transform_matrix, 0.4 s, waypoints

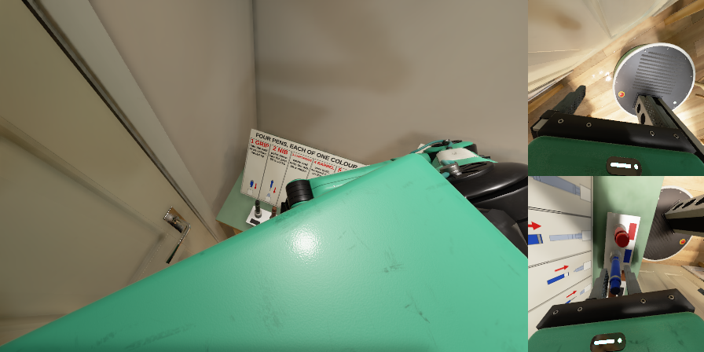R 297 -228 919, 1 0 -100, -85 52 -1, 29. L 130 289 706, 0 0 -100, 0 -100 0, 110. Base. Head -26 60. Camera 112 -29 1674, 45 -22 -87, -43 -90 0
right matrix: -0.525 -0.851 0.009 0.297 -0.851 0.525 0.004 -0.228 -0.009 -0.005 -1.000 0.919; gripper: 0.029
left matrix: 1.000 0.000 0.002 0.130 0.000 -1.000 0.000 0.289 0.002 0.000 -1.000 0.706; gripper: 0.110
base: 0.000 0.000 0.000
head: -0.450 1.050

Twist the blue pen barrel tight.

right matrix: 0.315 -0.949 0.006 0.297 -0.949 -0.315 0.009 -0.226 -0.006 -0.008 -1.000 0.920
left matrix: 1.000 0.000 -0.001 0.130 0.000 -1.000 0.001 0.289 -0.001 -0.001 -1.000 0.707
